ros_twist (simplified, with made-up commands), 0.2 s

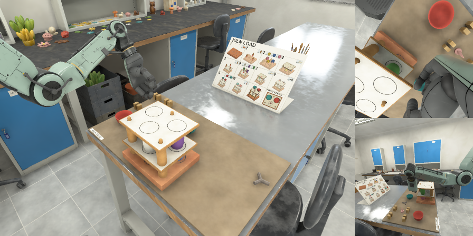R 615 10 229, 18 -95 -26, 6 27 -96, 12, tips 22 35 128, 23 78 130, 8 53 90, -13 49 80. Base. Camera 214 -606 645, 52 61 -60, 77 -64 0

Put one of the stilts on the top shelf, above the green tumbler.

twist: {linear: {x: 0.195, y: 0.034, z: -0.022}, angular: {x: 0.61, y: -0.09, z: -0.36}}
gripper: {position: 0.012}
thumb: {thumb_x: 0.000, thumb_y: 0.000, thumb_z: 0.000}
index: {index_x: 0.000, index_y: 0.000, index_z: 0.000}
middle: {middle_x: 0.000, middle_y: 0.000, middle_z: 0.000}
ring: {ring_x: 0.000, ring_y: 0.000, ring_z: 0.000}
cmd_vel: {linear: {x: 0.000, y: 0.000}, angular: {z: 0.00}}
